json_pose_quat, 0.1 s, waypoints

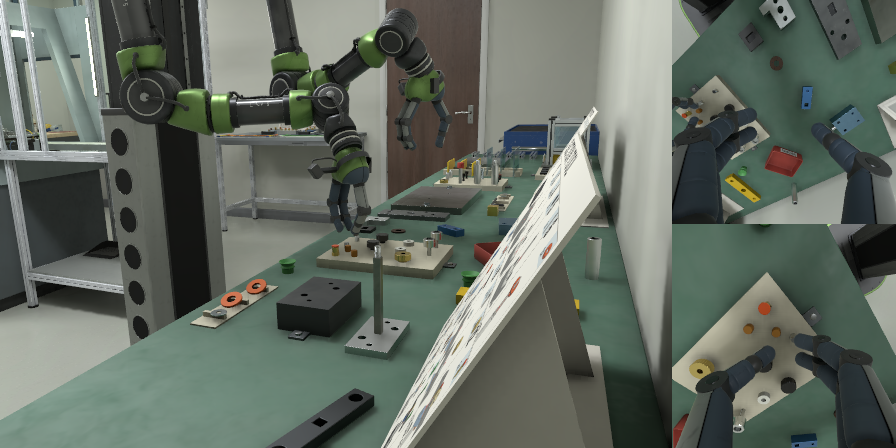R 448 -24 67, -4 1 -100, -91 42 4, 20, tips 0 -18 144, 12 19 146, -12 19 146. L 501 201 214, 0 0 -100, 50 86 0, 60, tips 0 39 146, 12 -38 146, -12 -38 146. Base. Camera 1011 -900 313, -55 81 -23, 83 56 -3
{"right": {"position": [0.448, -0.024, 0.067], "rotation": [0.013, 0.539, -0.842, -0.014], "gripper": 0.020, "thumb": [0.000, -0.018, 0.144], "index": [0.012, 0.019, 0.146], "middle": [-0.012, 0.019, 0.146]}, "left": {"position": [0.501, 0.201, 0.214], "rotation": [0.000, 0.260, 0.966, -0.001], "gripper": 0.060, "thumb": [0.000, 0.039, 0.146], "index": [0.012, -0.038, 0.146], "middle": [-0.012, -0.038, 0.146]}, "base": [0.000, 0.000, 0.000]}

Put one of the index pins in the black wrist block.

{"right": {"position": [0.436, -0.011, 0.055], "rotation": [0.010, 0.575, -0.818, -0.015], "gripper": 0.022, "thumb": [0.000, -0.021, 0.146], "index": [0.012, 0.019, 0.147], "middle": [-0.012, 0.019, 0.147]}, "left": {"position": [0.502, 0.200, 0.215], "rotation": [-0.001, 0.257, 0.966, 0.001], "thumb": [0.000, 0.039, 0.145]}}
